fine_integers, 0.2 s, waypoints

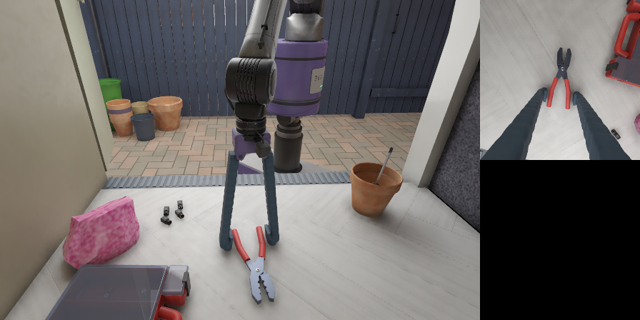R 415 -821 523, 1 0 -100, -62 -79 0, 95. Camera 758 -1225 1043, -60 64 -47, 73 68 0
41460,-82075,52257,29680,-10240,99,9515

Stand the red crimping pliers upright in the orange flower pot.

41480,-82083,52242,29681,-10238,93,6512
